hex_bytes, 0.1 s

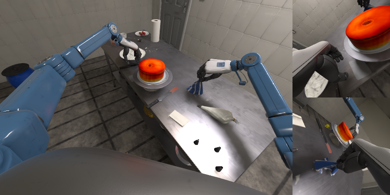R 396 535 650, -16 91 38, -94 -26 23, 0, tips 21 54 178, 30 72 178, 6 70 177, -18 70 173, -40 73 155. L -113 520 862, 0 100 0, -91 0 -40, 60, tips 21 -26 177, 30 -107 178, 6 -107 178, -18 -108 172, -39 -110 155. Camera 652, 0 75 66, 100 0 0

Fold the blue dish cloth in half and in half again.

7F57B681B811892852FFF8008008008008008008008008008008008008008008008008018008008008008FB800800800800800800800800800800800800800800800
